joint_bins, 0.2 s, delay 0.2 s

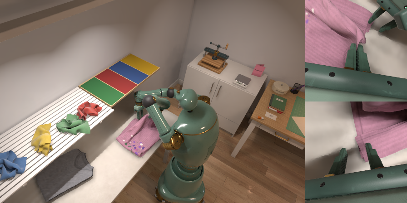R joints 89 7 -77 63 128 -113 -90, 547 8 828, -27 21 -94, 0 98 22, 41. L joints 147 -3 -120 120 119 -80 154, 432 28 927, 44 23 -86, 34 -94 -8, 3. Torso joints 216. Base. Camera -200 1054 2302, 37 -61 -70, -81 -58 8

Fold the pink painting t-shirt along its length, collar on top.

124 125 126 126 121 131 128 93 128 128 128 128 128 128 128 0 128 128 128 128
